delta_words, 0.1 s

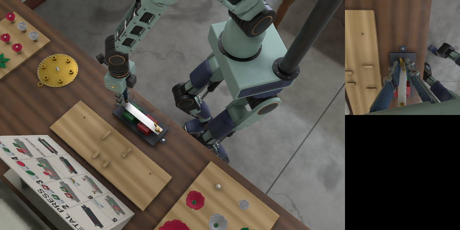R -106 1076 586, 0 100 0, 41 0 91, 16. Base. Camera 1909, 6 90 44, 100 -6 0

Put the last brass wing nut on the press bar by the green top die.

R down 1 away 1 cw 16 open 11 B500500500
